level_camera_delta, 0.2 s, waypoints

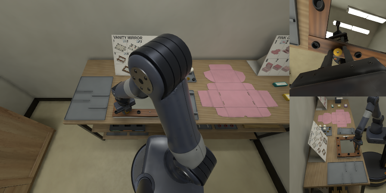R -112 653 301, 0 100 0, 85 0 52, 35. Base. Camera 1515, 0 85 53, 100 0 0

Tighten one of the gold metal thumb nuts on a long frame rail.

R500500501500523500482 B500499500
